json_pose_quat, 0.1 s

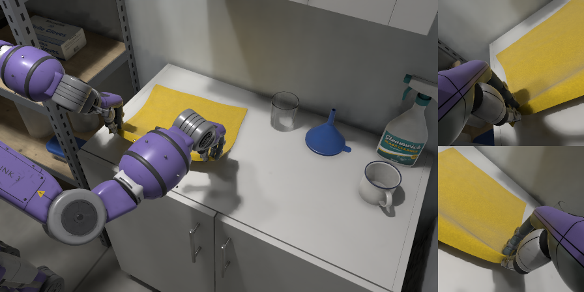R 438 -464 73, 0 0 -100, 99 13 0, 1, tips 15 38 125, 21 54 125, 4 53 126, -12 47 121. L 407 -192 72, -2 1 -100, -99 -14 1, 0, tips 15 -38 126, 21 -54 126, 4 -53 125, -12 -47 122. Camera -163 -823 872, 59 32 -74, 48 -88 0
{"right": {"position": [0.438, -0.464, 0.073], "rotation": [0.001, 0.658, 0.753, 0.000], "gripper": 0.001, "thumb": [0.015, 0.038, 0.125], "index": [0.021, 0.054, 0.125], "middle": [0.004, 0.053, 0.126], "ring": [-0.012, 0.047, 0.121]}, "left": {"position": [0.407, -0.192, 0.072], "rotation": [0.002, 0.756, -0.655, -0.009], "gripper": 0.000, "thumb": [0.015, -0.038, 0.126], "index": [0.021, -0.054, 0.126], "middle": [0.004, -0.053, 0.125], "ring": [-0.012, -0.047, 0.122]}}

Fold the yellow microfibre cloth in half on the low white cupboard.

{"right": {"position": [0.411, -0.464, 0.107], "rotation": [-0.001, 0.658, 0.753, 0.000], "gripper": 0.000, "thumb": [0.016, 0.051, 0.120], "index": [0.021, 0.047, 0.123], "middle": [0.004, 0.049, 0.124], "ring": [-0.012, 0.047, 0.122]}, "left": {"position": [0.378, -0.192, 0.107], "rotation": [0.006, 0.761, -0.648, -0.024], "thumb": [0.016, -0.055, 0.121], "index": [0.020, -0.045, 0.123], "middle": [0.004, -0.050, 0.124], "ring": [-0.012, -0.048, 0.122]}}
